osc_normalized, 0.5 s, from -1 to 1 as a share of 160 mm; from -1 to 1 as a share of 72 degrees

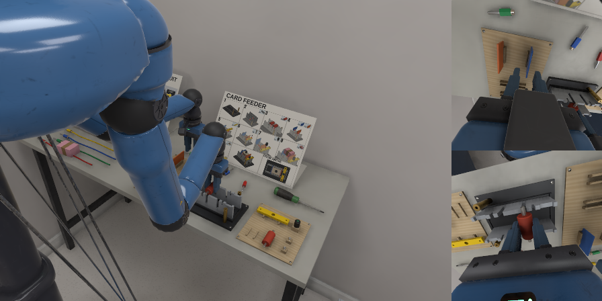R 483 -136 96, 0 1 -100, 1 100 1, 26. L 608 38 117, -1 0 -100, 0 -100 0, 30. Base. Camera -264 -582 855, 73 39 -57, 50 -86 5

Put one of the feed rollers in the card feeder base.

[0.001, -0.005, -0.214, 0.000, 0.000, 0.000, 1.00, 0.000, 0.000, 0.000, 0.000, 0.000, 0.000, 0.37, 0.000, 0.000, 0.000]
